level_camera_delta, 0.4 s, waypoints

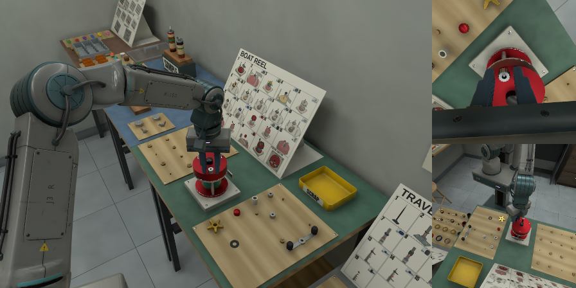R -47 608 686, -1 100 -1, -99 -1 11, 25. Camera 731, -3 61 79, 100 5 0

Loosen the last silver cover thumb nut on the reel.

R500500500500498500475
